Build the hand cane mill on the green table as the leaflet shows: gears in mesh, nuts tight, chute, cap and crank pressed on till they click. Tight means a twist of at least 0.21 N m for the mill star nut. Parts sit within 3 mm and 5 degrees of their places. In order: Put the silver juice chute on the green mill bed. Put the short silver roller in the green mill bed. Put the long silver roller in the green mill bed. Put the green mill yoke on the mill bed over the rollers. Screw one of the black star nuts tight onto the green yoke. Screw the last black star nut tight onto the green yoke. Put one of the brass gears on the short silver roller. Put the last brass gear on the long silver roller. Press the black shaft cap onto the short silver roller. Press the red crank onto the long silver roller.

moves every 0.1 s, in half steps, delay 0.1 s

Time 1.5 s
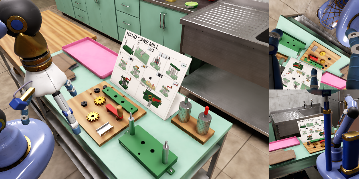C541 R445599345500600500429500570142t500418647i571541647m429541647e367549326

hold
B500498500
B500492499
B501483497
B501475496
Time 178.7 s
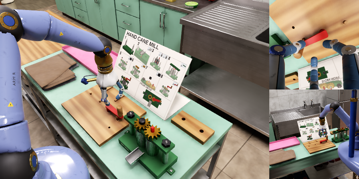C541 R463659423500600499529500596046t500469647i527515647m473516647e415553375

R484530522
R489520513502502501500
R496508507
hold
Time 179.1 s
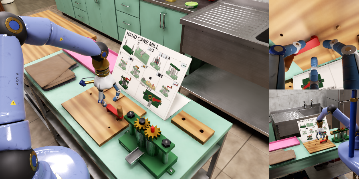C541 R460665427500600500532500595046t500469647i527515647m473516647e414557379

hold
R501502498
R503520499
R503538499
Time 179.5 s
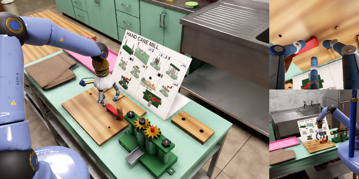C541 R460665427500600501532500595046t500469647i527515647m473516647e414556379

R503544499
R501542498t500503500i497499500m503498500
R501532498501498498500t500505500i495498500m505497500
R501520498t500505500i495498500
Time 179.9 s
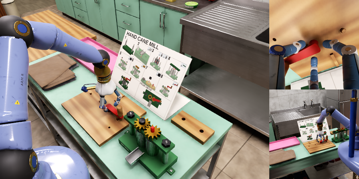C541 R460674427500600500532500595045t500470647i526515647m473515647e415560382

R501512498500500500500t500505500i496497500m505497500
Rt500505500i496497500m505497500
Rt500505500i496497500m505497500
Rt500505500i495497500m505497500
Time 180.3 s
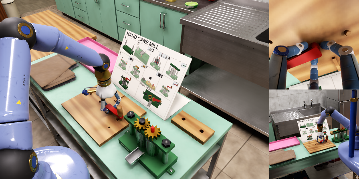C541 R460677427500600500531500595030t500478647i520512647m480511647e416562383

Rt500505500i495497500m505497500
R500500500t500505500i495497500m505497500
Rt500502499i498499499m502499499
Rt500511495i487493493m514492492
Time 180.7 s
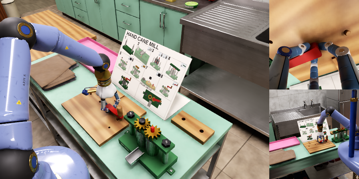C541 R460677427500600500531500595022t500481648i517510648m483510648e416562383

Rt500520489i476486484m525486483
Rt500525485i470482477m531482476
R500494500
R500474500i471483478
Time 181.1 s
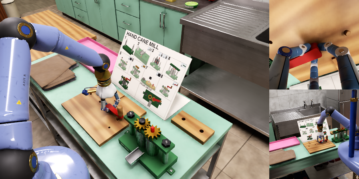C541 R460677427500600500531500595019t500483646i515509646m485509646e416562383

R501450498
R504430493e489468471
R508416488500498500500e489462463
R518414479
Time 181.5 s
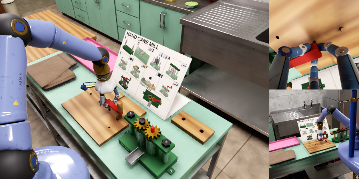C541 R461665426500600501531499595019t500483646i515509646m485509646e414555377

R527418465498496499500
R538430450498494499500
R548440438500492500500
R557450431498492499500
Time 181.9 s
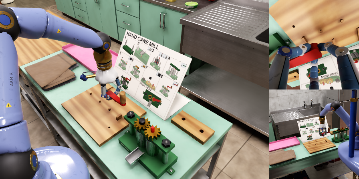C541 R466651419500600501528499596019t500483646i515509646m485509646e416547369

R561456426498492499500e522474459
R562458424497490501500e522476461
R559458425497490501500
R562458424498490499500
